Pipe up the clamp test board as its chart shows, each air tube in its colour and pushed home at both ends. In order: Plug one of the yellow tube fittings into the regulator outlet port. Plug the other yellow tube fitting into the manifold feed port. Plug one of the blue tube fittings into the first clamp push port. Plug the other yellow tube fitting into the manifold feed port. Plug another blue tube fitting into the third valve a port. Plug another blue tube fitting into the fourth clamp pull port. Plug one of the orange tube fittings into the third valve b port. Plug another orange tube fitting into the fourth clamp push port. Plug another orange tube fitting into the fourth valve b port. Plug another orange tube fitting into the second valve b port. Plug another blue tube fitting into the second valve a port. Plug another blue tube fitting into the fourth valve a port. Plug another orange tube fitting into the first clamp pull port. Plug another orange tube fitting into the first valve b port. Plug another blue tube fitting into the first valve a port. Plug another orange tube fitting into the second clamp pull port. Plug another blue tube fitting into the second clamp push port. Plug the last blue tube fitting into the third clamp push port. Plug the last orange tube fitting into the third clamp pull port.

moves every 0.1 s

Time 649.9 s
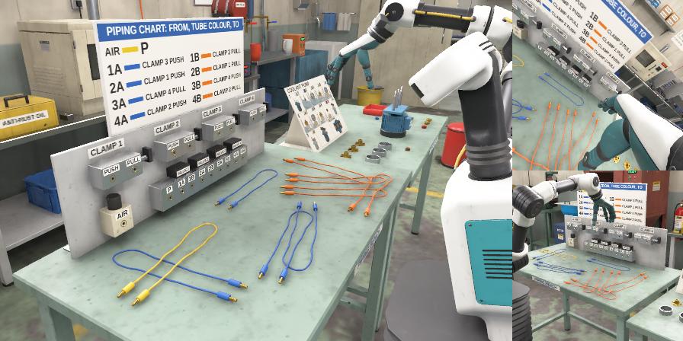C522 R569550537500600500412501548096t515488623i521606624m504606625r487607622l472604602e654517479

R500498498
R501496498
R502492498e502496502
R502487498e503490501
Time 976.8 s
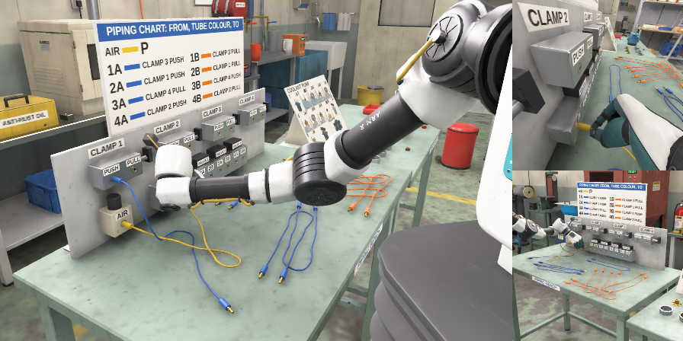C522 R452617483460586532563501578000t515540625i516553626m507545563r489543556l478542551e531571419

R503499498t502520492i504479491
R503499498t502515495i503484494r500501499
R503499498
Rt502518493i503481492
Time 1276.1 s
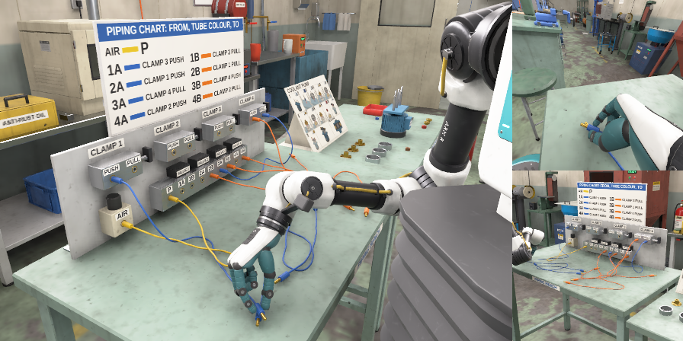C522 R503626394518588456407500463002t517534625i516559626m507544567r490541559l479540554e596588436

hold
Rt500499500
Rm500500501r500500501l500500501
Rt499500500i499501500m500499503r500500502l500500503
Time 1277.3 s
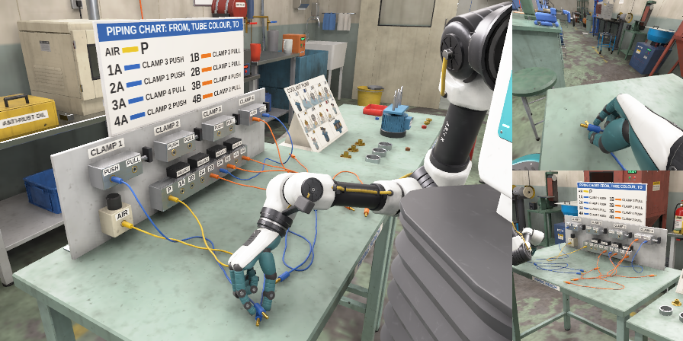C522 R503627394518588456407500463004t516533625i516561625m506543574r490541565l479540559e596588436

Rr500499501
Rm500500501
Rr500500501
Rt499504500i500497500r500500501
Rt499506500i500495500
hold
Rt501504499i501497499
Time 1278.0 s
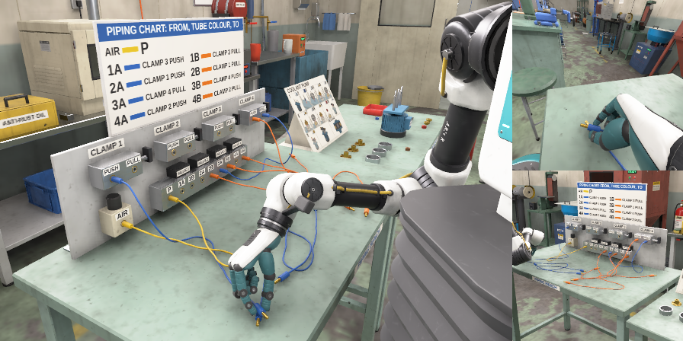C522 R503626394518588456407500463001t515535625i516559626m506543574r490540566l479539559e596588436

Rt501508497i501493497m500500498r500500498l500500499
Rt501512495i502489495m500500497r500500497l500500497
hold
Rt501512496i502489496m500500497r500500497
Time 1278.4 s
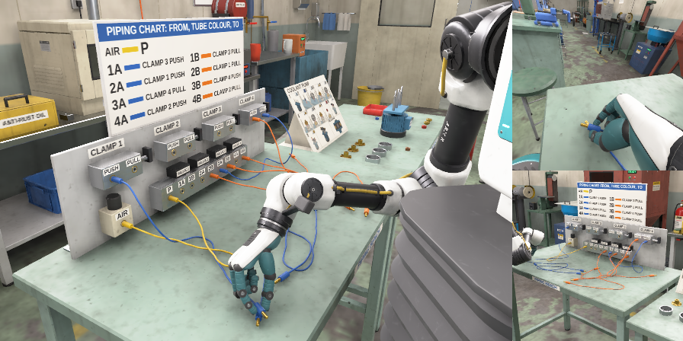C522 R503627395518588456407500463000t515536624i516558625m506543572r490540563l479539557e596588436

Ri502489497m500500497r500500497l501501498
Rm500500497l501501498
Rm500500497r500500497l501501498
Rm500500497l500500498
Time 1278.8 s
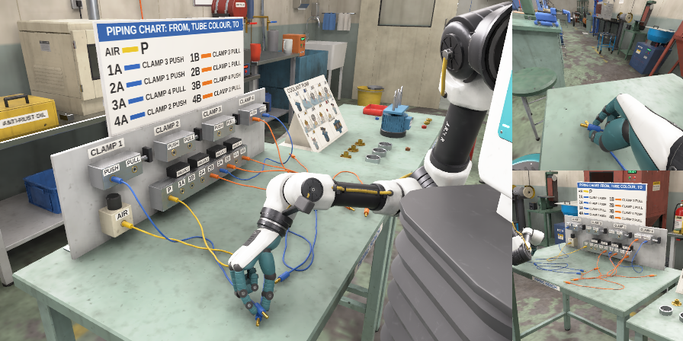C522 R503627394518588456407500463000t515536624i516558625m506544568r490540560l479540554e596588436

Rm500500497r500501497l500500498
hold
Rm500500497r500501498l500501498
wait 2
R499497498t502512496m500501498r500501499l500501499
R499496498
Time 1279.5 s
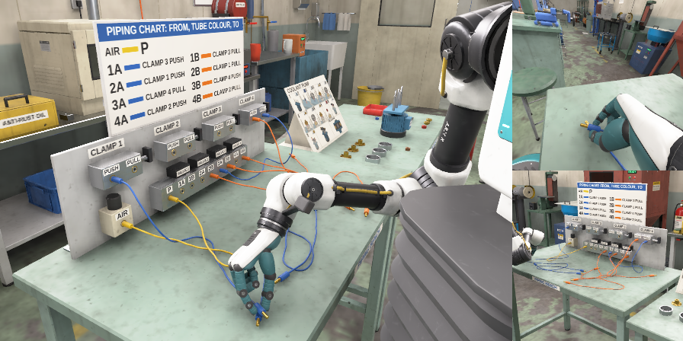C522 R503626394518588456407500463000t515536624i516558625m506544564r490541557l479541551e596589436

R500495499
R500494499
R500493499
R499492499
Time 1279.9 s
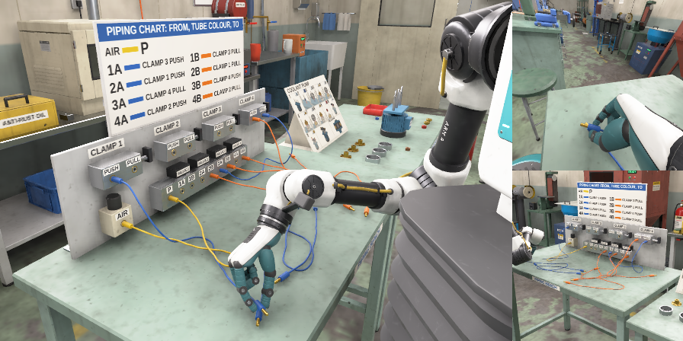C522 R503625394518588456407500463001t516536624i516558625m506545563r490542556l478542551e596588437

R497489499
R493485500500501500500
R487481502500503500500
R481480505500506500500
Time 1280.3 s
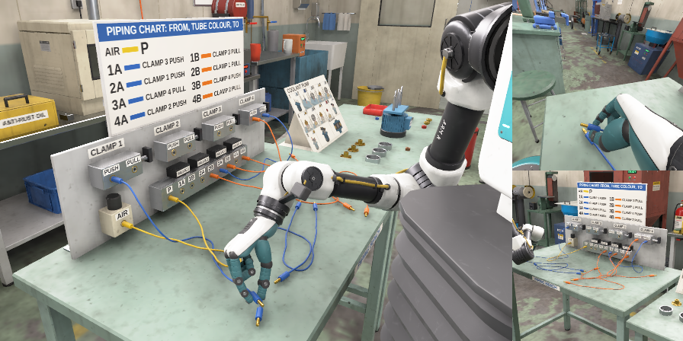C522 R500619395517588456407500464001t516536624i516558625m506545563r490542556l478542551e593588439

R478481509500510500500
R478483513500514500500
R481486514500516500500
R484489514500517500500
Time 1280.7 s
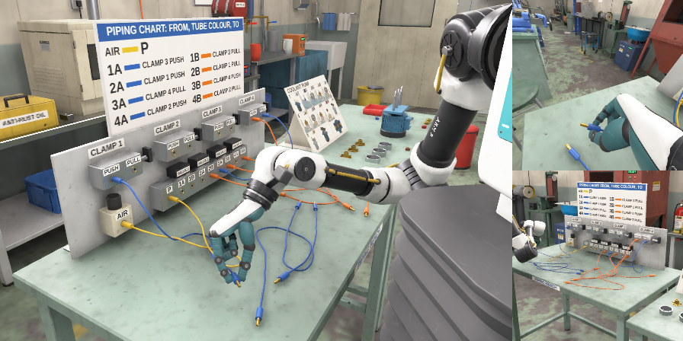C522 R491612400509588453402500482001t516536624i516558625m506545563r490542556l478542551e589587441

R486491514501517500500
R488493514501517500500
R490494514500517500500
R491494515500517500500
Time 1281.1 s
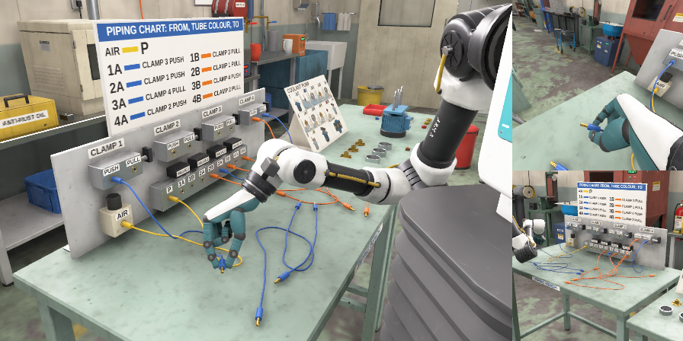C522 R486610406498588453400501506001t516536624i516558625m506545563r490542556l478542551e589587441

R492495515500517500500
R492496514501517500500
R493497514501517500500
R493497514500517500500
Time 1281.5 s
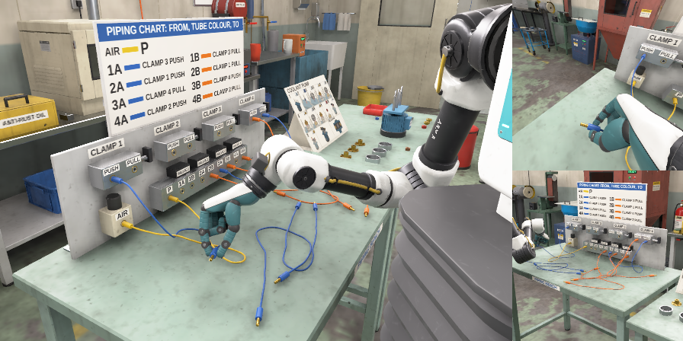C522 R482608413486588455405501530001t516536624i516558625m506545563r490542556l478542551e589588438

R494497514500517500500
R495496515501517500500
R496496515501517500500
R497497514500517500500
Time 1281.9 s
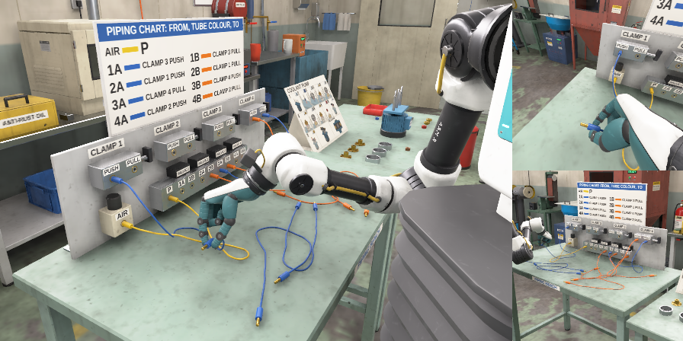C522 R480607419477588459413501549001t516536624i516558625m506545563r490542556l478542551e589589435

R498498514500517500500
R498498514501517500500
R498498514501517500500
R497498514500517500500
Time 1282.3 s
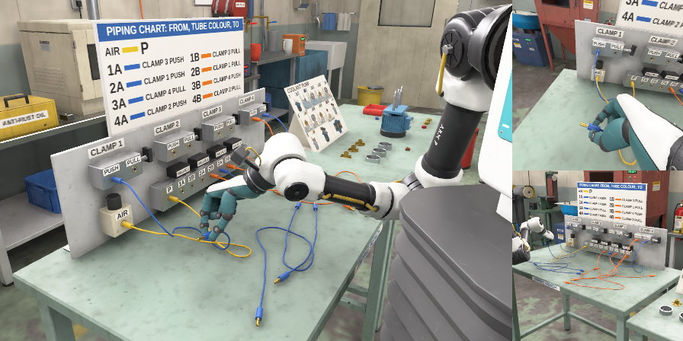C522 R478607426467588466429500571001t516536624i516558625m506545563r490542556l478542551e588591430

R497499513500517500500
R498499513501517500500
R499499514501517499500
R499498515500517500500
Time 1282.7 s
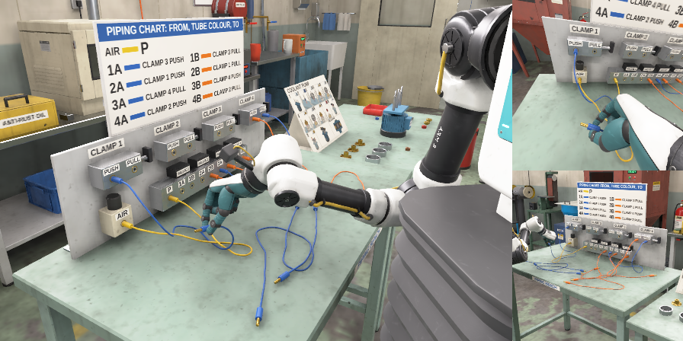C522 R477607432460588475449501586001t516536624i516558625m506545563r490542556l478542551e585592426

R499499515500516500500
R500499515500516500500
R500499515501517500500
R500499515501517500500
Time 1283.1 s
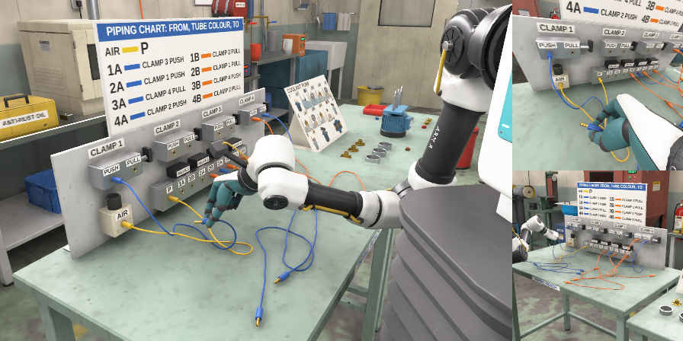C522 R477607440455588485470501595001t516536624i516558625m506545563r490542556l478542551e582593424

R499500515500517500500
R499500515500517499500
R500499516500517499500
R501499517501517500500
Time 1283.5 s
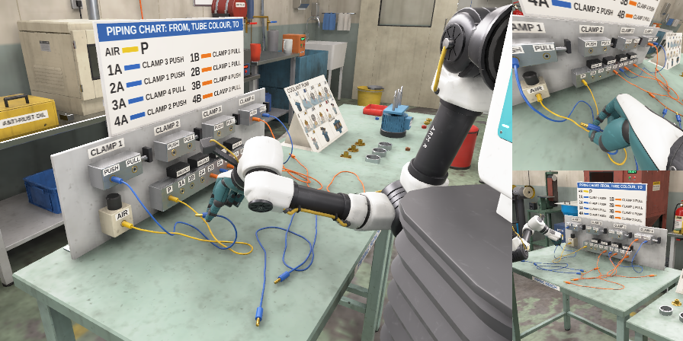C522 R476607447453588496494501600001t516536624i516558625m506545563r490542556l478542551e576592423

R501499517501517500500
R502499516500517500500
R502499517500517500500
R502500518500517500500
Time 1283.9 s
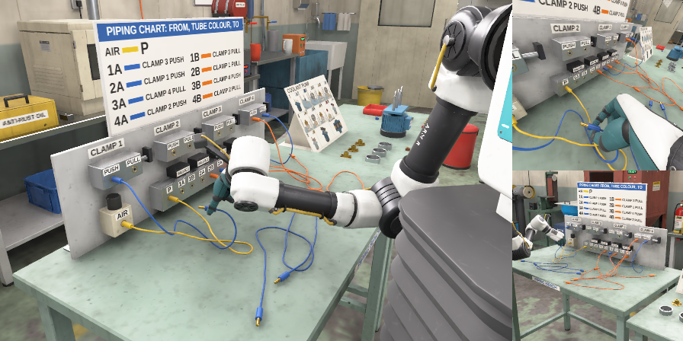C522 R477607454454588508518501598001t516536624i516558625m506545563r490542556l478542551e571591424

R502501520501517500500
R502501520500517499500
R503501522500517499500
R503500524500516500500
